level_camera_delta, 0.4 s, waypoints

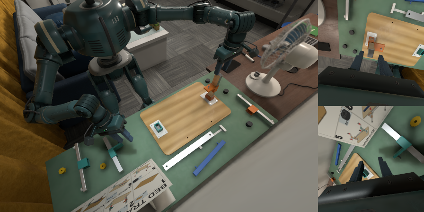R -162 560 209, 40 89 -21, -91 42 4, 42. L 265 466 497, -1 100 1, -84 0 -53, 43. Base. Camera 697, -3 83 55, 100 4 0

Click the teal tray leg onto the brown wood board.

R465534467469463520500 L500500500
